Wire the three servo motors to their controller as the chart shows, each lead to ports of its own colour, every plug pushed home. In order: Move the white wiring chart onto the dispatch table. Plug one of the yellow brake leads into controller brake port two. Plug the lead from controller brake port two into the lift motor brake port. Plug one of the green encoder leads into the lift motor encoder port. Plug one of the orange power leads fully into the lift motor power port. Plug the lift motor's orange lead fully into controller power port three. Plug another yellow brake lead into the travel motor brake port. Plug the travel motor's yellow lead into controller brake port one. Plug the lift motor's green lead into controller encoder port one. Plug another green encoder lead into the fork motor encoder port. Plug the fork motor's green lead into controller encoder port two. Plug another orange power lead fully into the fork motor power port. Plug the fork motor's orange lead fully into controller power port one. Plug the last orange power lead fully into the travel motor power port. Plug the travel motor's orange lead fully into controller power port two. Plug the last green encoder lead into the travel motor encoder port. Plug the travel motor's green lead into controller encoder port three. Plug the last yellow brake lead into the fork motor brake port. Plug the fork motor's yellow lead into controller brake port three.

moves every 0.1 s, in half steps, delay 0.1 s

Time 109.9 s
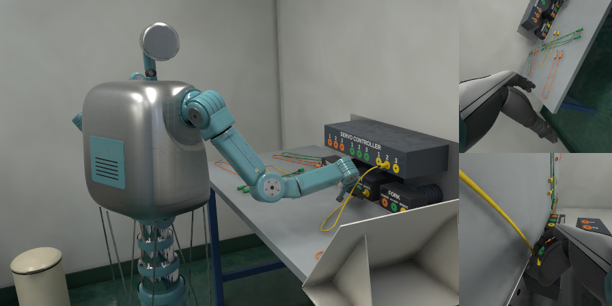C516 R605664646566571523466500594000t519535606i521554608m507544568e518629587 L419605766499597525400500495096t515512623i521394624m504394625e341593727

R521494505
Rm500500497
hold
hold
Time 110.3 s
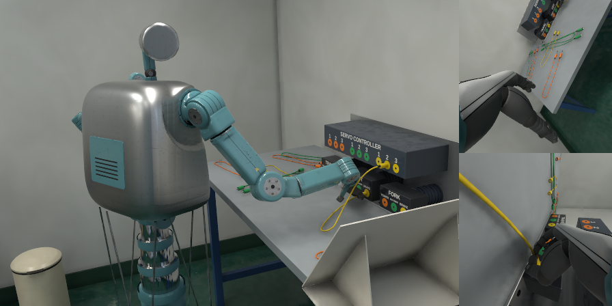C516 R605665646566571524466500594000t520535606i520554607m507544565e519629588 L418605766499597525400500495096t515512623i521394624m504394625e341593727

Rm500501498
hold
Li499500500m500507500
Li497500500m500533494
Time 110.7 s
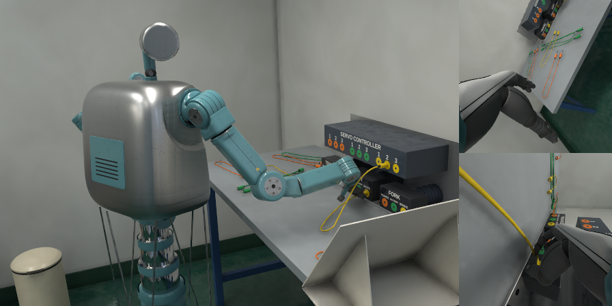C516 R606664646566571524466500594000t520535606i520554607m507545563e519628588 L418605766499597525400500495096t515512623i521394624m504394625e341593727

Li495500500m501555473
Lm502549457
Li497500500m503526462
hold
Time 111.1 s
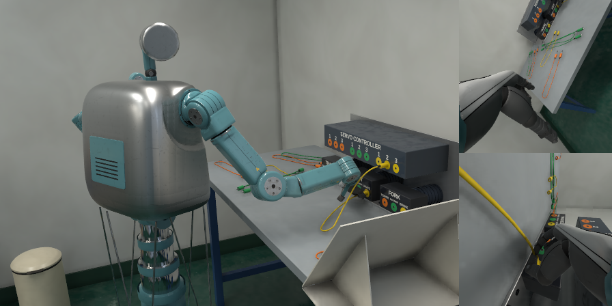C516 R606664646566571524466500594000t520535606i520554607m507545562e519628588 L418605766499597525400500495073t515512623i516396624m506453590e341593727

Lm500502493
Lm500500494
R512498501 Lm500500496
R506500499t498504498i499497498m500499503
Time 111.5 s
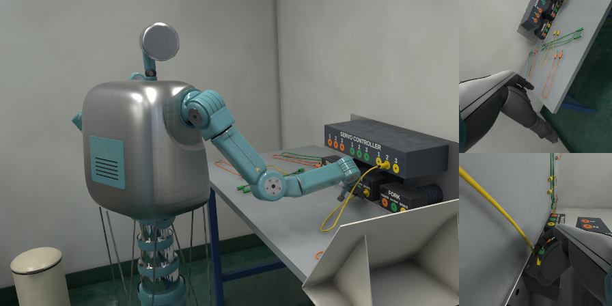C516 R606664646566571524466500594000t520535606i520554607m507545562e519628588 L418605766499597525400500495072t515512623i515395624m506456576e341593727

R499502498t498498501i498505500m500499506
Rt498493501i498511500m500499510
R498500500t499492502i498512500m499500509
Rt499493501i499507500
